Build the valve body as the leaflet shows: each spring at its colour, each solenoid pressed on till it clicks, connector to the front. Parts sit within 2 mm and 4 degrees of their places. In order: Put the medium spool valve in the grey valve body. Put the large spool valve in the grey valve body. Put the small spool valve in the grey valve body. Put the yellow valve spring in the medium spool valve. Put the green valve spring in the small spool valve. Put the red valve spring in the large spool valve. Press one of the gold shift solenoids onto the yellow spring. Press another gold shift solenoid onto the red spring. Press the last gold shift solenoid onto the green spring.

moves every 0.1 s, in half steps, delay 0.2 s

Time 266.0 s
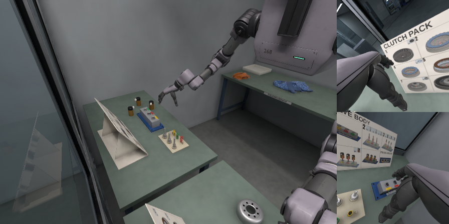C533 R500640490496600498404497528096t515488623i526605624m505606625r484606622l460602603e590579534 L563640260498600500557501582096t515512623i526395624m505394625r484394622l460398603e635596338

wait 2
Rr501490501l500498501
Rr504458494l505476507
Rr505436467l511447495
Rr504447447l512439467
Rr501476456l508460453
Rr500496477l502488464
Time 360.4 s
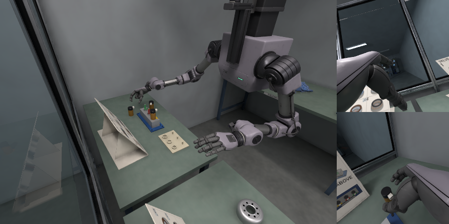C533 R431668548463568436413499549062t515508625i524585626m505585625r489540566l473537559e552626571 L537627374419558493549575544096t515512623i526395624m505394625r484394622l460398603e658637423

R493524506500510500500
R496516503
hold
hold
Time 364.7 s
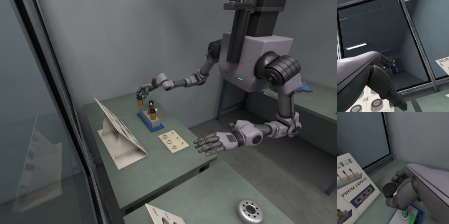C533 R451648527459572444419499558034t514521624i523570625m505570625r488542556l472539551e566629572 L537627374418558493549575544096t515512623i526395624m505394625r484394622l460398603e658637423

R542516477502498498500
R522516487
R507510496t505529492r500501500l500501500
hold
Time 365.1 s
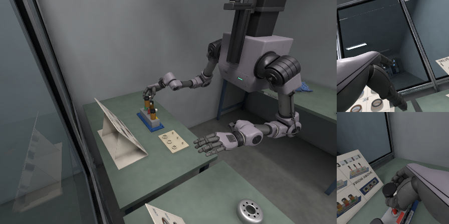C533 R463649520461574445418500557034t514521624i523570625m505570625r488542556l472539551e574633568 L537627374419558493549575544096t515512623i526395624m505394625r484394622l460398603e658637423

hold
hold
R500506500495500503500
R500514502491500504500
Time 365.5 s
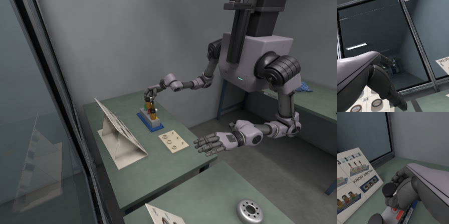C533 R463650520461574444418500557034t515521624i523570625m505570625r488543556l472540551e575633567 L537627374419558493549575544096t515512623i526395624m505394625r484394622l460398603e658637423

R502526502493500504500
R502532502
R500538500
R500536500
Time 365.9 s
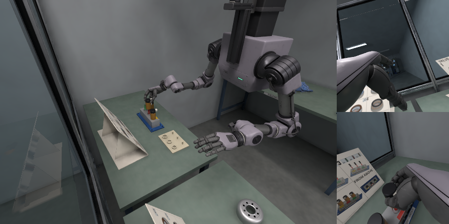C533 R463654520460570441418501557034t515521625i523570625m505570625r488543556l472540551e578633567 L537627374419558493549575544096t515512623i526395624m505394625r484394622l460398603e658637423

R500530500
R500522500
R498512500
hold
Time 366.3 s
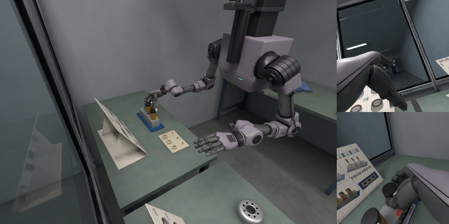C533 R463661520460570441418501557034t515521625i523570625m505570625r488543556l472540551e580635563 L537627374419558493549575544096t515512623i526395624m505394625r484394622l460398603e658637423

hold
hold
hold
R502500502500498500500
R502504502500496500500
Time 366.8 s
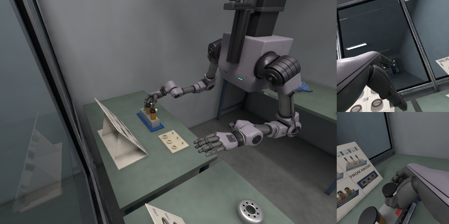C533 R463662520460570441418501557034t515521625i523570625m505570625r488543556l472540551e580636563 L537627374419558493549575544096t515512623i526395624m505394625r484394622l460398603e658637423

R502506500500496500500
R500508500
R500508500
R498510500
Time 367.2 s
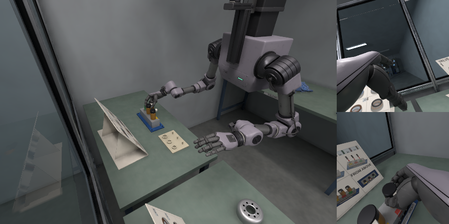C533 R463664520461570440417501555034t515521625i523570625m505570625r488543556l472540551e580635563 L537627374419558493549575544096t515512623i526395624m505394625r484394622l460398603e658637423

R498510500
R498510500
R500510502
R500512502
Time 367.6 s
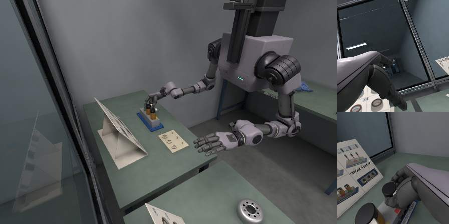C533 R463666520461570440417501555034t516521625i523570625m505569625r488543556l472540551e580636562 L537627374418557493549575544096t515512623i526395624m505394625r484394622l460398603e658637423

Rt503529491m500488497
R500498500500500500500
hold
hold
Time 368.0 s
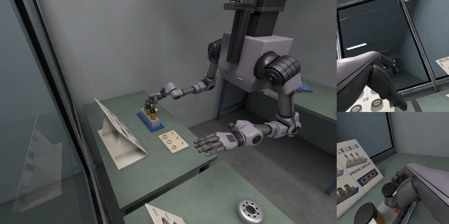C533 R463666520461570440416500555034t516521625i523570625m505569625r488543556l472540551e580636562 L537627374419558493549575544096t515512623i526395624m505394625r484394622l460398603e658637423

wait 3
R500498500500500498500
R500496500
hold
hold
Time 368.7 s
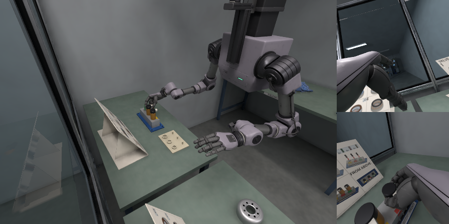C533 R463666520461570440416501555034t515521625i523570625m505569625r488543556l472540551e580636562 L537627374418557493549575544096t515512623i526395624m505394625r484394622l460398603e658637423

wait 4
R500498500
R500500500
hold
hold
R500502500t501515497i499493499m500494498
R500504500t499500500i500499500m500499500
Rt500499500i500501500m500501500
hold
Rt500500499i500501500m500501500
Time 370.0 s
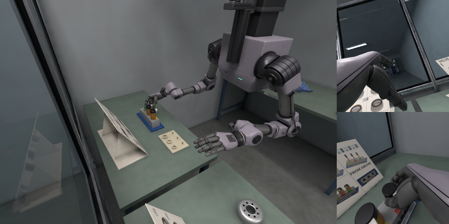C533 R463666520461570440416501555037t515519625i523571626m505570626r488543556l472540551e580636562 L537627374418557493549575544096t515512623i526395624m505394625r484394622l460398603e658637423

Ri500501500m500501500
Rt500496500i500505500m500505500
R502498500t500493500i501508500m500510500r500498505l500498504
R503480504t500491500i501510499m500511499r500497506l501498505
R505462513502500500500t500492500i501509500m500510500r500497507l501498506
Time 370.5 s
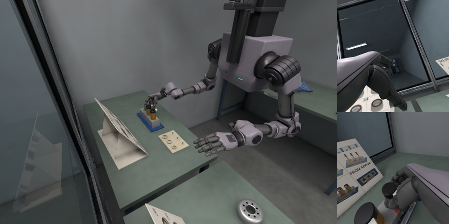C533 R463666520461570440416501555042t515517624i523574626m505574626r488543556l472540551e580636562 L537627374419558493549575544096t515512623i526395624m505394625r484394622l460398603e658637423

R509460545511504494500r500499506l500499504
R513474575520510488500t500498500l500500503
R512490596525512483500l500500502
R509504600528512480500
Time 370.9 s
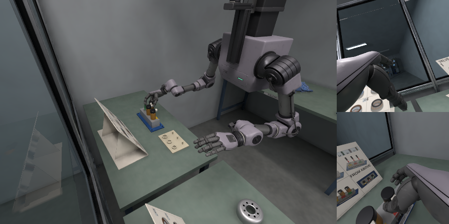C533 R465659529463576447418501558062t515508624i524585626m505585626r489540565l473538558e578627576 L537627374418557493549575544096t515512623i526395624m505394625r484394622l460398603e658637423

R509516604530514477500r500500501
R509526602528514478500
R509532602528514476500
R509532600526512476500
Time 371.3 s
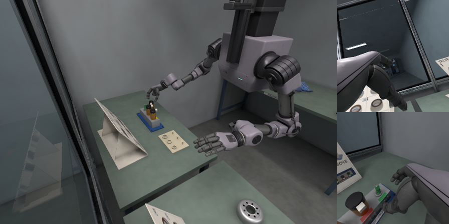C533 R468662549470588464424501565062t515508624i524585626m505586626r489540566l473538559e571607594 L537627374418557493549575544096t515512623i526395624m505394625r484394622l460398603e658637423

R507526584522510479500
R508526570519510484500
R505524542512506489500
R502524518
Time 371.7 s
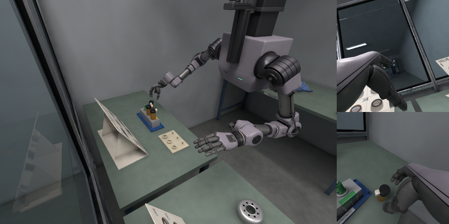C533 R470668569483597482429501571062t515508624i524585626m505586626r489540566l473538559e565597598 L537627374418557493549575544096t515512623i526395624m505394625r484394622l460398603e658637423

R501516506
hold
hold
hold
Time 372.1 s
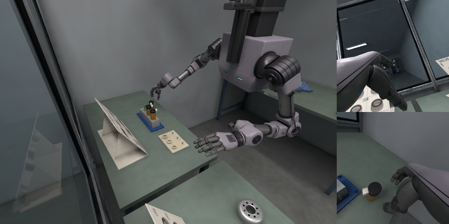C533 R471673573486598485431501572062t515508624i524585626m505586626r489540566l473538559e567602596 L537627374419558493549575544096t515512623i526395624m505394625r484394622l460398603e658637423

R492508489t500503500i500499500m500498500
R482518481t500505500i500496500m500495500
R478524474
R477524476502502502500t500501500i500500499m500499499
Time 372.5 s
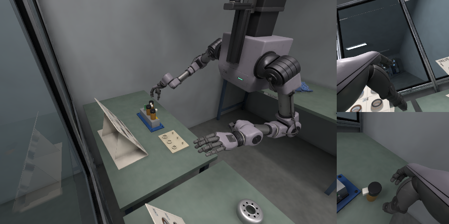C533 R470674572486598485431501572060t515509624i524585626m505585626r489540566l473538559e568610591 L537627375419558493549575544096t515512623i526395624m505394625r484394622l460398603e658637424

R475526479t500508500i500497500m500497499r500500499l500500499
R476526474t500501500i500499500m500499500r500501500l500500501
R482518481500500500500t500503500i500497500m500497500l500499500
R487514488t500497500i500499500m500500501l500500501
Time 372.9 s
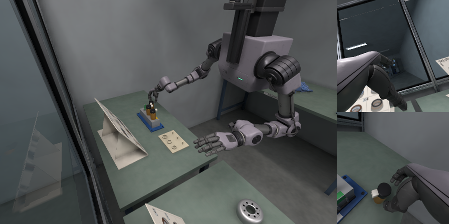C533 R465679567485598486431500573051t515515624i524581625m505581625r489540566l473538559e567624578 L537627374419558493549575544096t515512623i526395624m505394625r484394622l460398603e658637424

R495508495m500501500
Ri500501500m500501500r500499500
hold
hold
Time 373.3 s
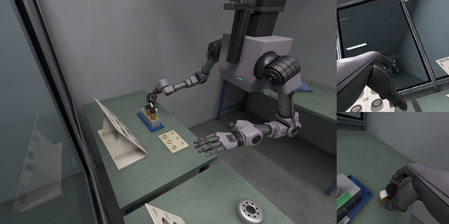C533 R462681564485598486431500572051t515514624i523580625m505580625r489541566l473538560e566627574 L537627374419557493549575544096t515512623i526395624m505394625r484394622l460398603e658637423

R500498502t500504500i500496500m500496500
Rt500505500i500495500m500495500
R500498502t500505500m500495500
Rt500504500i500495500m500495500
Rt500504500i500495500m500495500
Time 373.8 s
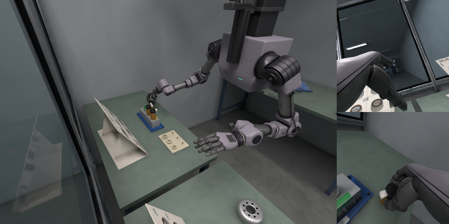C533 R462681565485598486431500573045t515517624i523577625m505576625r489540566l473538560e567627575 L537627374419558493549575544096t515512623i526395624m505394625r484394622l460398603e658637423

Rt500499500i500495500m500495500
Ri500495500m500495500
Ri500495500m500495500
Ri500495500m500501500
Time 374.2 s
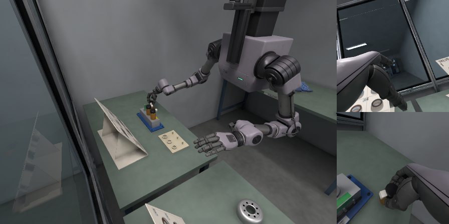C533 R462681565485598486431500573038t515518624i523571625m505571625r489540566l473538560e567627575 L537627374419558493549575544096t515512623i526395624m505394625r484394622l460398603e658637423

Rt500507499i500498499m500498499l500500499
Rt501519497i500494498m500493497r500500498l500500497
Rt502527494i499489497m500488496r500500497
Rt502520496i499490498m500490497
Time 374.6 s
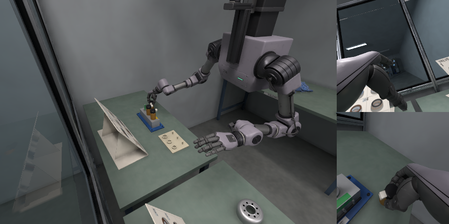C533 R462681565485598486431500573037t515518624i522569625m505570625r489540566l473538559e567627575 L537627374418558493549575544096t515512623i526395624m505394625r484394622l460398603e658637423

Rt502520495i499488497m500489496r500500497l500500498
Rt502521495r500500497l500500498
Rl500500498
Rt502522495i499488497r500500497l500500498
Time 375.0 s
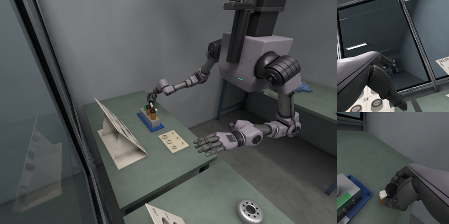C533 R462681565485598486431500573034t515520624i522569625m505569625r489540562l473538556e567627575 L537627374419558493549575544096t515512623i526395624m505394625r484394622l460398603e658637423

Rl500501498
Rt502523494m500488496r500501497l500501498
Rt502524494i499487497l500501498
Rr500501498l500501498
R500496500t502525493i499486496r500501498
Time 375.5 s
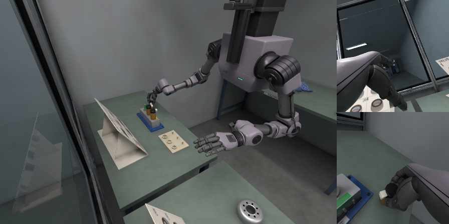C533 R462681565485598486431500573034t515520624i522569625m505569625r488541558l473539553e567627575 L537627374419558493549575544096t515512623i526395624m505394625r484394622l460398603e658637423

R500480498500496500500t502526493m500487496r500501499l500501499
R495464497500492500500t503527492m500486495r500501499l500501499
R489460494500480500500t503528492i499485496r500502499
R485466489500470500500
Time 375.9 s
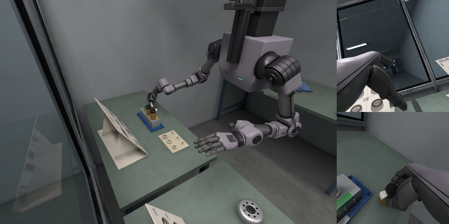C533 R462678564486598486429500571033t514520624i522568625m505569625r488542556l472540551e566624578 L537627374419558493549575544096t515512623i526395624m505394625r484394622l460398603e658637423

R485474485500464500500
R482478483500460500500
R483480485500460500500
R483480487500460500500
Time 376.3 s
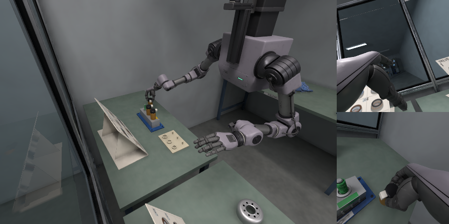C533 R459672561490598483414500551033t514520624i522568625m505569625r488543555l472540551e564617584 L537627374419558493549575544096t515512623i526395624m505394625r484394622l460398603e658637423

R483480487498460500500
R483478487498462500500
R483478487500462500500
R483478485500460500500
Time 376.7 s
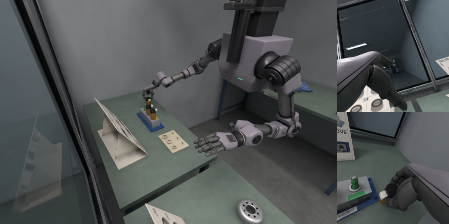C533 R456669558495598480403500525033t514520624i522568625m505569625r488543555l472540551e560610589 L537627374419558493549575544096t515512623i526395624m505394625r484394622l460398603e658637423

R483476485500460500500
R483474485500460500500
R485474485500462500500
R485474485500462500500t505528492
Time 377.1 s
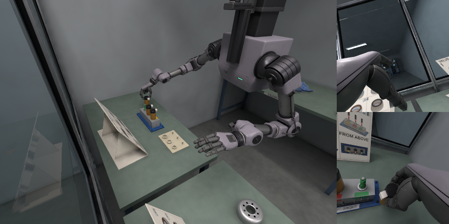C533 R453664555501598480400500495033t514520624i522568625m505569625r488543555l472540551e554604592 L537627374419558493549575544096t515512623i526395624m505394625r484394622l460398603e658637423

R485474487502462500500
R485472489502460500500
R487472486500460500500
R489472486500460500500
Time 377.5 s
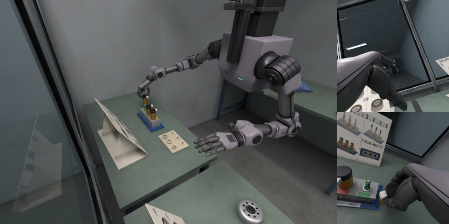C533 R450659552507598482405500468033t515520624i522569626m505568625r488543555l472540551e548602591 L537627374419558493549575544096t515512623i526395624m505394625r484394622l460398603e658637423

R493474485500462500500
R493476485500460502500
R494476483502460502500
R498476480502462500500
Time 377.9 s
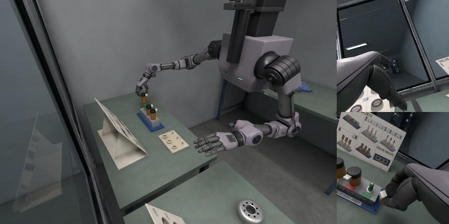C533 R448654549511598485419500442033t516520624i522569626m505568625r488543555l472540551e542602587 L537627374419558493549575544096t515512623i526395624m505394625r484394622l460398603e658637423

R501478477500462500500
R503480477500462500500
R506482472500462500500
R510486467500462500500
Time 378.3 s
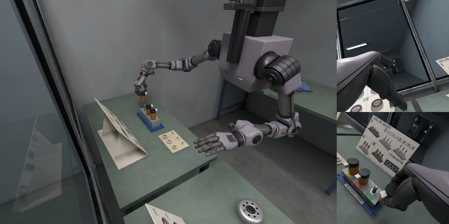C533 R449650545514598489439500421033t516520624i522569626m505568625r488543555l472540551e535606581 L537627374419558493549575544096t515512623i526395624m505394625r484394622l460398603e658637424

R513488465502462500500
R515490462502462500500t502528492
R513494467500468500500
R511500473500474500500
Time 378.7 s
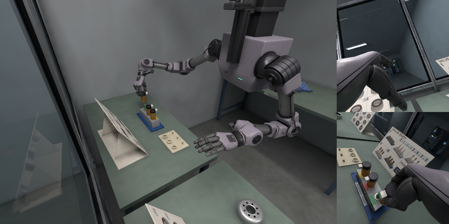C533 R452647537516599494466500406033t515520624i522569626m505568625r488543555l472540551e530609573 L537627374419558493549575544096t515512623i526395624m505394625r484394622l460398603e658637424

R509506484500482500500
R506510489500490500500
R503508495
hold
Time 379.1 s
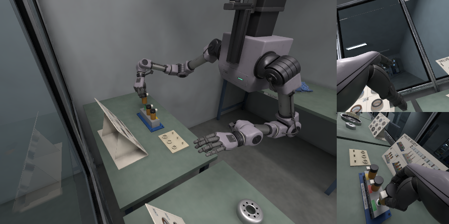C533 R453649534516599496476500403033t515520624i522568626m505568625r488543555l472540551e528612569 L537627374419558493549575544096t515512623i526395624m505394625r484394622l460398603e658637423

hold
hold
R498504500500506498500
R498514502498510498500
R498526502498508498500
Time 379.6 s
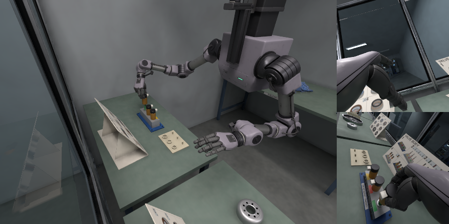C533 R453649533516599496476500403033t515520624i522568625m505568625r488543555l472540551e528612568 L537627374419558493549575544096t515512623i526395624m505394625r484394622l460398603e658637423

R500532502
R500536500
R500534502
R500530500
